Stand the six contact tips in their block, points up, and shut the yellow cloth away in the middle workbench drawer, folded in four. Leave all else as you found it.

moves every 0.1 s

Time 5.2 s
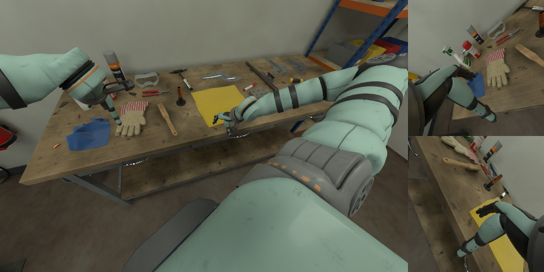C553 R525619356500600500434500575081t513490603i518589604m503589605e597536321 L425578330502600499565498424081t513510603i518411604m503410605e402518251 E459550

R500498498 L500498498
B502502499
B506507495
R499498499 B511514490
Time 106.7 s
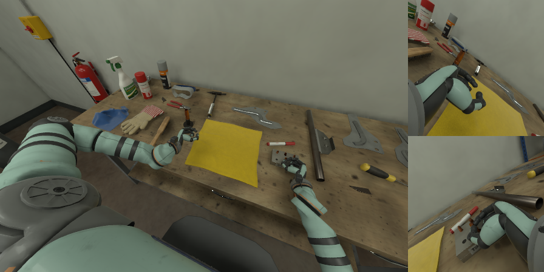C549 R583628325462529588592500540000t515530590i516545591m505537555e581621208 L490614354594519528530490405006t514474591i515448592m506463562e395565312 E522546

R501499497
R501499498
hold
hold
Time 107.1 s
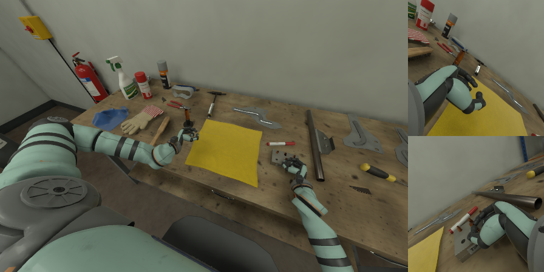C549 R583629325462529588592500540000t515531590i516545591m505537555e582621207 L490614354594519528530490405006t514474591i515448592m506463562e395565312 E522546

Rt500502499
Rt500501500i500499500
Rt500499500i500501500
Rt500498500i500502500
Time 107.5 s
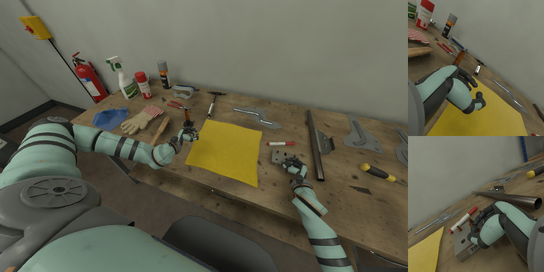C549 R583629325462529588592500540000t515530590i516545591m505537555e582621207 L490614354594519528530490405006t514474591i515448592m506463562e395565312 E522546

Rt500498500i500502500
Rt500497500i499504500
Rt500494500i499508500m500500502
Rt500496500m500500505
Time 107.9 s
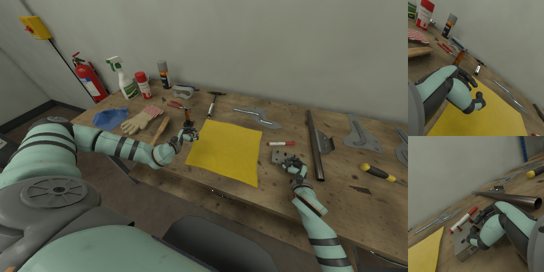C549 R583629325462529588592500540006t515526590i515551591m505537556e582621207 L490614354594519528530490405006t514474591i515448592m506463562e395565312 E522546

Ri499505500m500499506
Rm500500505
Rm500500503
Rm500500502
hold
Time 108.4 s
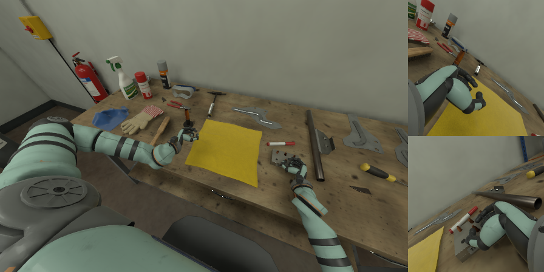C549 R583629325462529588592500540009t515524590i515555591m505536562e582621207 L490614354594519528530490405006t514474591i515448592m506463562e395565312 E522546

hold
R501495498t500499500e506498499
R502490496
R503483495497501499500
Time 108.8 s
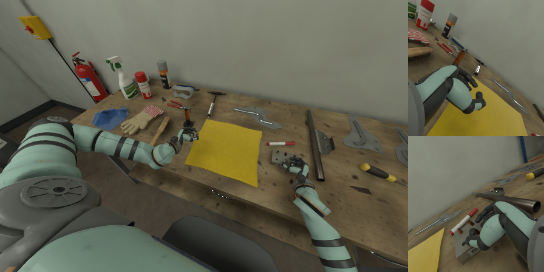C549 R584626324462530588592501539009t515524590i515555591m505536562e584621207 L490614354594519528530490405006t514474591i515448592m506463562e395565312 E522546

R503478495493502499500
R502477492489504498500
R499479488485505497500e510495508
R497486486483505497500
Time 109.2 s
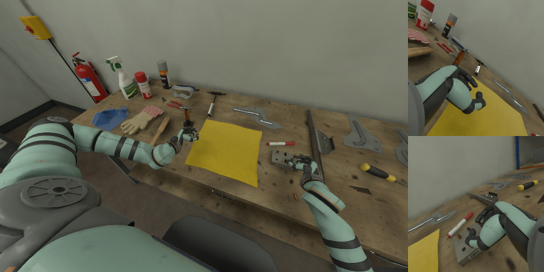C549 R584617320469547583594504533010t515524590i515555591m505536562e589618209 L490614354594519528530490405006t514474591i515448592m506463562e395565312 E522546

R497492486483505497500
R497494487484505497500
R498494487484505497500
R498496487483505497500e486505520
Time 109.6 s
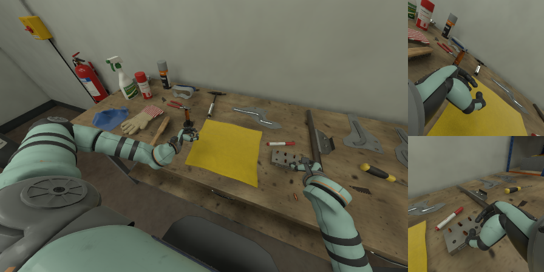C549 R583615314477568570597507524010t515524590i515555591m505536562e585620214 L490614354594519528530490405006t514474591i515448592m506463562e395565312 E522546

R498497487483505497500
R498497486483505497500
R498499485483505497500
R498501485483505496500e478503520
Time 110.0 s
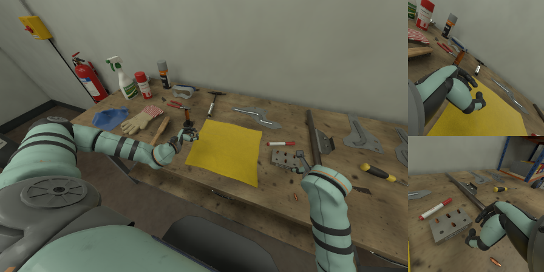C549 R582614308485584552599508515010t515524590i515555591m505536562e575622223 L490614354594519528530490405006t514474591i515448592m506463562e395565312 E522546

R498503485483505496500e482501517
R499507483483506497500e477502512
R499511481483506497500e473503508
R499513480483505497500
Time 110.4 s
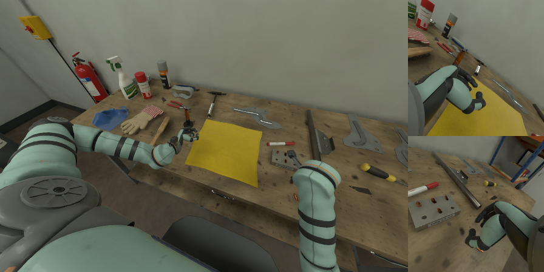C549 R582618300493595530600505506010t515524590i515555591m505536562e566623228 L490614354594519528530490405006t514474591i515448592m506463562e395565312 E522546

R499513481483505497500
R499513481483506497500
R498513482484505497500e481500502
R499511485487504498500e488500501
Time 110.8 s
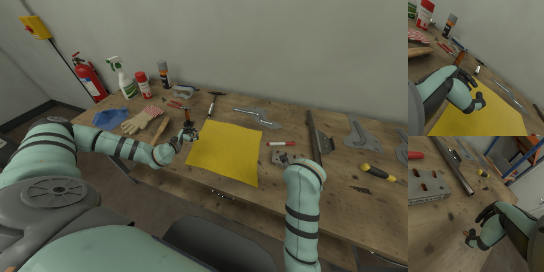C549 R581624293499600507600501498010t515523590i515555591m505536562e556624229 L490614354594519528530490405006t514474591i515448592m506463562e395565312 E522546

R500507489491503498500e489500501
R500503494
R500500497499501500500
hold
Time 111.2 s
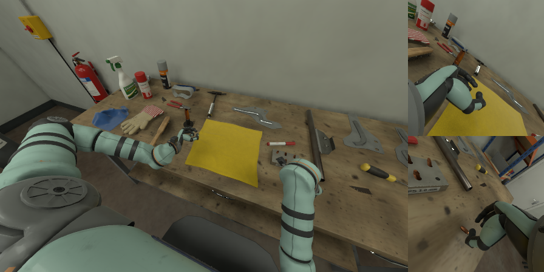C549 R581626290500600501600500495010t515523590i515555591m505536562e553624229 L490614354594519528530490405006t514474591i515448592m506463562e395565312 E522546

hold
R500502500
R501505500
R501507500
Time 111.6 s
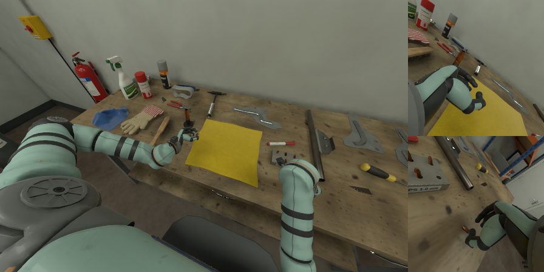C549 R581627291500600500600500495010t515523590i515555591m505536562e553624228 L490614354594519528530490405006t514474591i515448592m506463562e395565312 E522546

R501509499e512501495
R501510499e511501494
R501510499e506501495
R501509499e504501495
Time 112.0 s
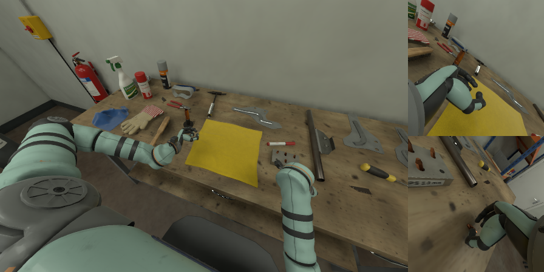C549 R581632291500600501600500495010t515523590i515555591m505536562e557624226 L490614354594519528530490405006t514474591i515448592m506463562e395565312 E522546

R501509498
R500507498
R500505499
Ri500501500
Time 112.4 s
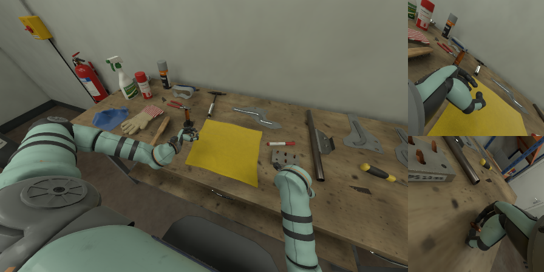C549 R581635291500600501600500495010t515524590i515555591m505536562e559625225 L490614354594519528530490405006t514474591i515448592m506463562e395565312 E522546

Ri500501501
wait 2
Rt500504501i500496502
Ri500496501
hold
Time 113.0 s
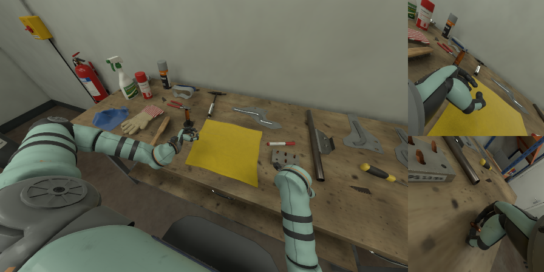C549 R581635291500600501600500495006t515526590i515553591m505536562e559625225 L490614354594519528530490405006t514474591i515448592m506463562e395565312 E522546

Rt500503500i500496501
Ri500496501
Ri500496501
Rt500502500i500496501
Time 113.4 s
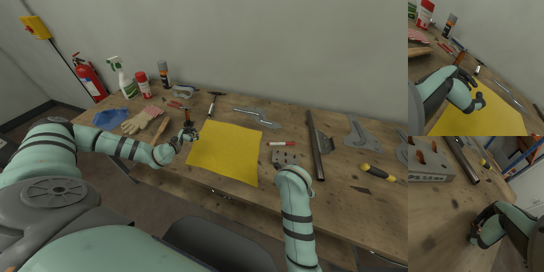C549 R581635291500600501600500495002t515529590i515549591m505536562e559625225 L490614354594519528530490405006t514474591i515448592m506463562e395565312 E522546

Rt500503500i500496501
Rt500498500i500498501
Rt500501499i500499499
Rt500502499i500498499m500500497
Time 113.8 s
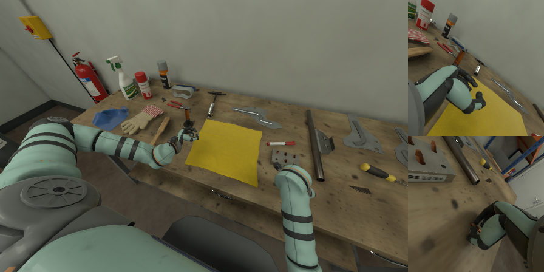C549 R581635291500600501600500495001t515529590i516547590m505536562e559625225 L490614354594519528530490405006t514474591i515448592m506463562e395565312 E522546

R500501499
R500498499t500503499
R500495499m500500497
R501492499t501503499i501497499
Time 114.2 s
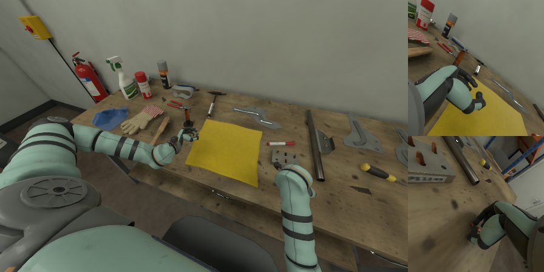C549 R581634291500600501600500495000t514530589i516547591m505536558e558625225 L490614354594519528530490405006t514474591i515448592m506463562e395565312 E522546

R501490499m500500497
R500490499m500500497
R500489498502499500500i500497499
R501486498506498501500t500503499m500501498
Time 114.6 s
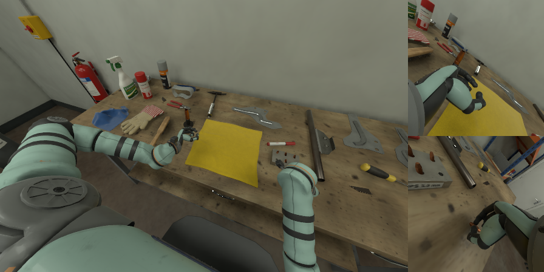C549 R581630291500600503600501496000t515530590i516547591m505537555e556625226 L490614354594519528530490405006t514474591i515448592m506463562e395565312 E522546

R502483498510497502500
R502480500513496502500
R503482504516496502500
R504487509517496503500e532499488
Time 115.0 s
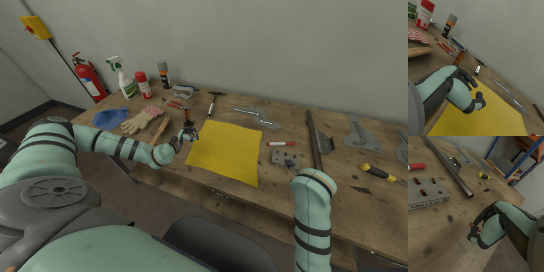C549 R582622293496597525600504503000t515530590i516547591m505537554e561625223 L490614354594519528530490405006t514474591i515448592m506463562e395565312 E522546

R506492513517495503500
R507496516517495503500
R507497518517496503500
R507498518517495503500
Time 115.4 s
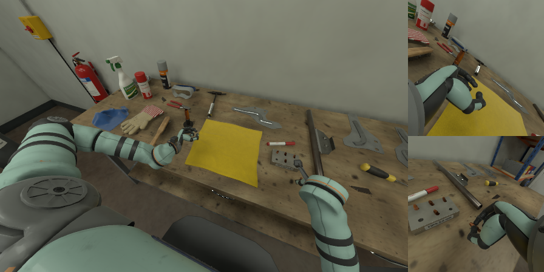C549 R585621301489587548599506511000t515530590i516546591m505537554e578622217 L490614354594519528530490405006t514474591i515448592m506463562e395565312 E522546

R507498517517495504500
R507498517517495504500e533486486
R507498518518495503500e529486487
R507499519518495503500e521488488
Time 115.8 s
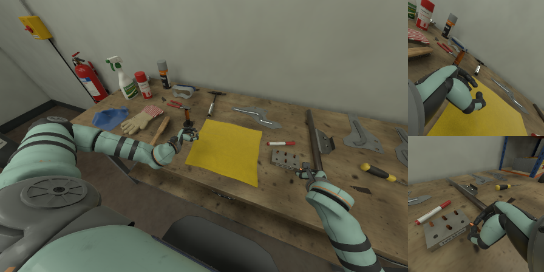C549 R588620309481572567598507520000t515531590i516546591m505537554e592617211 L490614354594519528530490405006t514474591i515448592m506463562e395565312 E522546

R507499518517495503500e516490490
R508497517517496503500e513491492
R507498517518496503500i501497498
R506502517518495503500
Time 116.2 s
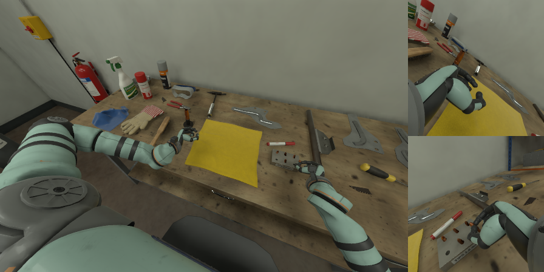C549 R590621318473551582596505528000t515531590i516546591m505537554e597613208 L490614354594519528530490405006t514474591i515448592m506463562e395565312 E522546

R505507514518495503500
R503511510518496503500i500497499
R501513505515496502500
R500512501511497502500
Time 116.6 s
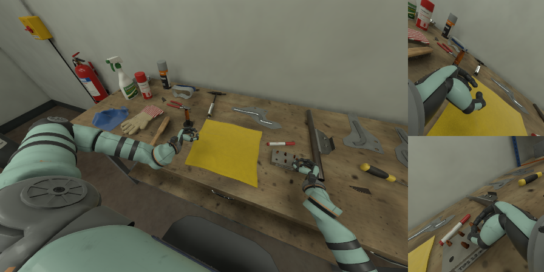C549 R591626322466530589594501535000t515531590i516545591m505537554e593616205 L490614354594519528530490405006t514474591i515448592m506463562e395565312 E522546

R499508499507498501500
hold
hold
hold
R500500500
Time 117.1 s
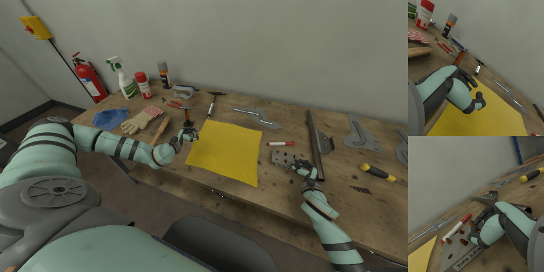C549 R591627322465526590593500537000t515531590i516545591m505537554e590618204 L490614354594519528530490405006t514474591i515448592m506463562e395565312 E522546

R500501500
R500501499
R500501498
R500501498
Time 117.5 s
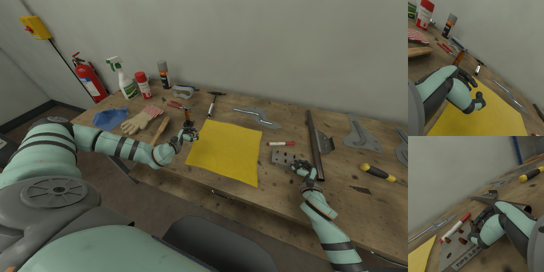C549 R591628322465526590593500536000t515531590i516545591m505537554e589618204 L490614354594519528530490405006t514474591i515448592m506463562e395565312 E522546

R501501498
R501500498
R500499497
hold
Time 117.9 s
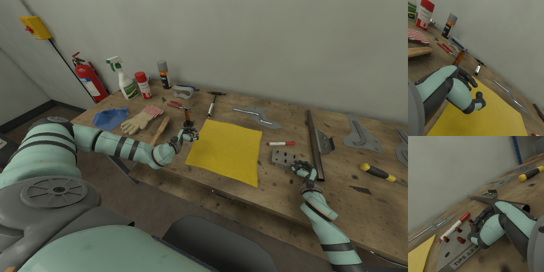C549 R592629321465526590593500536000t515531590i516545591m505537554e589618204 L490614354594519528530490405006t514474591i515448592m506463562e395565312 E522546

R501498497
hold
hold
R500499499
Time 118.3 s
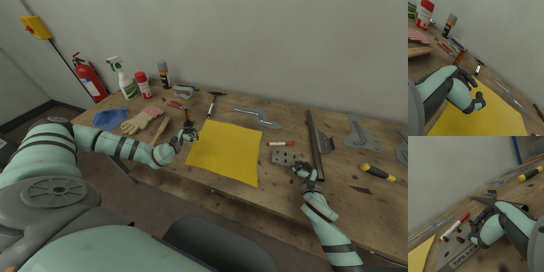C549 R592629321465526590593500536000t515531590i516545591m505537554e589618203 L490614354594519528530490405006t514474591i515448592m506463562e395565312 E522546

hold
Rt501503500
Rt500501500i500499500
Rt500499500i500501500
